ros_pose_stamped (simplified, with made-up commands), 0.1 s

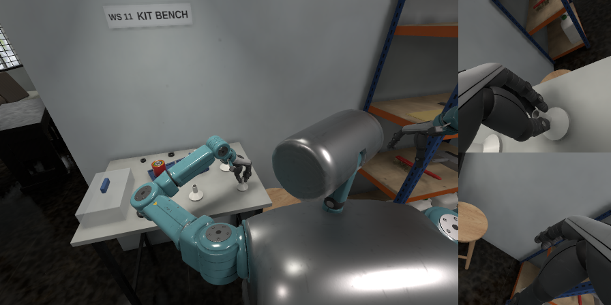R 415 -386 223, 0 0 -100, 100 0 0, 96, tips 15 -12 123, 21 106 124, 4 106 125. L 555 141 51, 0 0 -100, -57 82 0, 7, tips 15 -33 124, 24 -54 125, 6 -56 125. Base. Camera -119 222 616, 84 -3 -53, -7 -100 -4
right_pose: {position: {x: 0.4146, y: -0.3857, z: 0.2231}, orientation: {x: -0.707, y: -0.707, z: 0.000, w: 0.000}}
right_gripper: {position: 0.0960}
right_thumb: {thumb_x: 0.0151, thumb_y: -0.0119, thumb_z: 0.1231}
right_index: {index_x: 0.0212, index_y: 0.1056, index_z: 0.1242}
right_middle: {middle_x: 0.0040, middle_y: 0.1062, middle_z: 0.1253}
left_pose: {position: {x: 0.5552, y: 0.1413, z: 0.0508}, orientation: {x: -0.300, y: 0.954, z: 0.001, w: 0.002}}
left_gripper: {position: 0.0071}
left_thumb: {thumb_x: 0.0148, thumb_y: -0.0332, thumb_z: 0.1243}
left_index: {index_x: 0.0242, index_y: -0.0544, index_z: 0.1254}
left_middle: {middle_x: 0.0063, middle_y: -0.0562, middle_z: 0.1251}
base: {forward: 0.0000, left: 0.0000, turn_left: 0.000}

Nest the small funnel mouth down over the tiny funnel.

left_pose: {position: {x: 0.5552, y: 0.1413, z: 0.0522}, orientation: {x: -0.300, y: 0.954, z: 0.001, w: 0.002}}
left_gripper: {position: 0.0000}
left_thumb: {thumb_x: 0.0157, thumb_y: -0.0390, thumb_z: 0.1227}
left_index: {index_x: 0.0231, index_y: -0.0502, index_z: 0.1243}
left_middle: {middle_x: 0.0063, middle_y: -0.0547, middle_z: 0.1241}
base: {forward: 0.0001, left: 0.0001, turn_left: 0.000}
